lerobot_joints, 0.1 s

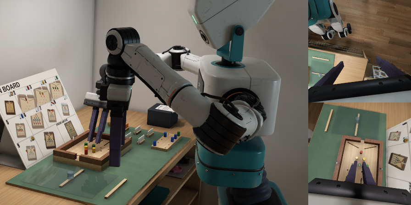R joints 89 67 -97 98 -76 65 -42, 491 -286 71, 14 36 -92, 94 -35 0, 20. L joints 122 72 -90 110 -69 115 -137, 359 361 289, 0 0 -100, 0 100 0, 128. Torso joints 330. Base. Camera 280 1494 733, 0 -96 -27, -100 -2 7
{"right_j1.pos": 89.1, "right_j2.pos": 66.7, "right_j3.pos": -97.0, "right_j4.pos": 98.2, "right_j5.pos": -76.4, "right_j6.pos": 64.6, "right_j7.pos": -42.2, "right_grip.pos": 16, "left_j1.pos": 121.8, "left_j2.pos": 72.0, "left_j3.pos": -89.8, "left_j4.pos": 109.8, "left_j5.pos": -69.0, "left_j6.pos": 114.7, "left_j7.pos": -137.4, "left_grip.pos": 100, "t1.pos": 330.2, "forward.pos": 0.0, "left.pos": 0.0, "turn_left.pos": 0.0}

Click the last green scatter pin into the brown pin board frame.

{"right_j1.pos": 90.9, "right_j2.pos": 73.4, "right_j3.pos": -95.6, "right_j4.pos": 103.5, "right_j5.pos": -75.7, "right_j6.pos": 68.0, "right_j7.pos": -42.9, "right_grip.pos": 16, "left_j1.pos": 121.9, "left_j2.pos": 71.9, "left_j3.pos": -89.7, "left_j4.pos": 109.9, "left_j5.pos": -69.0, "left_j6.pos": 114.8, "left_j7.pos": -137.2, "left_grip.pos": 100, "t1.pos": 330.1, "forward.pos": -0.2, "left.pos": 0.0, "turn_left.pos": 0.0}
